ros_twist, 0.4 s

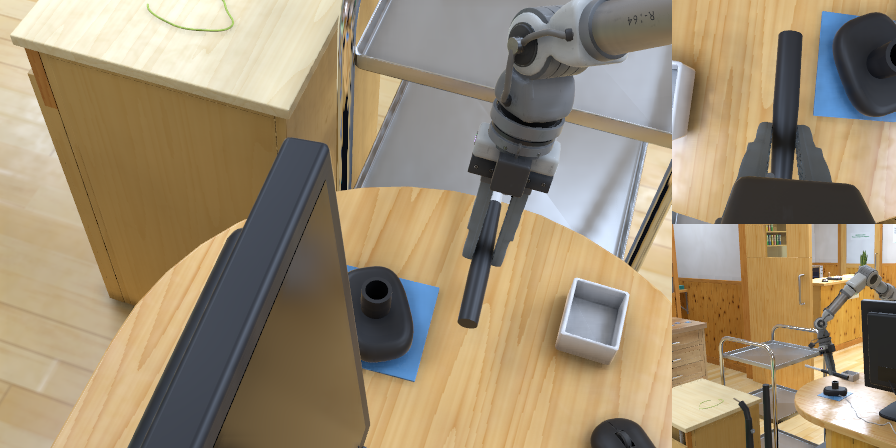R 420 398 67, -20 26 -95, 66 74 6, 19. Camera -15 782 877, 53 -25 -81, -43 -90 0

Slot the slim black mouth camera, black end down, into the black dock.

twist: {linear: {x: -0.002, y: 0.001, z: 0.014}, angular: {x: -0.03, y: -0.07, z: 0.03}}
gripper: {position: 0.000}
